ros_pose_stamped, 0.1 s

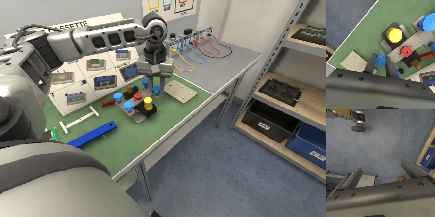R 350 -370 207, 0 0 -100, 97 24 0, 110. L 425 314 94, 0 0 -100, -43 90 0, 27. Base. Head 36 46. Camera 104 48 424, 56 41 -72, 59 -80 0
right_pose: {position: {x: 0.3499, y: -0.3701, z: 0.2067}, orientation: {x: -0.618, y: -0.786, z: -0.002, w: 0.001}}
right_gripper: {position: 0.1100}
left_pose: {position: {x: 0.4254, y: 0.3139, z: 0.0937}, orientation: {x: -0.222, y: 0.975, z: 0.001, w: 0.002}}
left_gripper: {position: 0.0273}
base: {forward: 0.0000, left: 0.0000, turn_left: 0.000}
head: {pan: 0.635, tilt: 0.800}

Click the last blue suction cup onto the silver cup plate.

right_pose: {position: {x: 0.3506, y: -0.3699, z: 0.2063}, orientation: {x: -0.618, y: -0.786, z: -0.002, w: 0.001}}
left_pose: {position: {x: 0.4259, y: 0.3131, z: 0.0887}, orientation: {x: -0.222, y: 0.975, z: 0.000, w: 0.002}}
left_gripper: {position: 0.0001}
head: {pan: 0.633, tilt: 0.800}
